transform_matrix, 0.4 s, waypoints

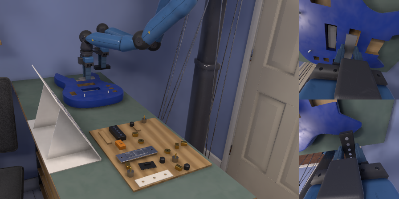R 466 -276 108, 1 0 -100, 34 -94 0, 37. L 561 -73 100, 0 0 -100, 33 -94 0, 29. Base. Camera 556 1507 652, -21 -89 -40, -98 20 7
right matrix: 0.940 0.340 0.005 0.466 0.340 -0.940 0.004 -0.276 0.006 -0.002 -1.000 0.108; gripper: 0.037
left matrix: 0.942 0.335 -0.001 0.561 0.335 -0.942 0.004 -0.073 0.000 -0.004 -1.000 0.100; gripper: 0.029
base: 0.000 0.000 0.000

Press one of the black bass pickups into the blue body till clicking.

right matrix: 0.940 0.341 0.006 0.467 0.341 -0.940 0.001 -0.281 0.006 0.001 -1.000 0.109; gripper: 0.024
left matrix: 0.942 0.335 0.003 0.565 0.335 -0.942 -0.001 -0.082 0.002 0.002 -1.000 0.093; gripper: 0.016
